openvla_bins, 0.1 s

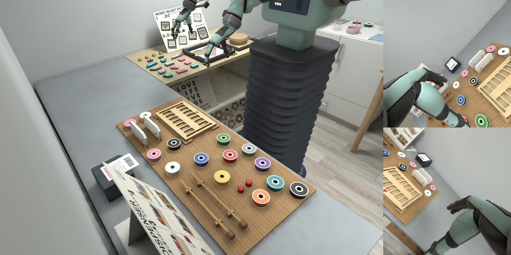R -40 -455 1200, 6 78 62, -80 41 -44, 81, tips 13 -10 103, 18 89 104, 3 89 105. L 91 -245 882, 6 78 62, 80 -41 44, 81, tips 13 10 103, 18 -89 104, 3 -89 105. Base. Camera 704, -6 -78 -62

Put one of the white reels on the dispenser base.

128 132 130 128 128 128 255 128 128 128 128 128 128 128 128 128 128 128 128 128 128 128 255 128 128 128 128 128 128 128 128 128 128 128 128
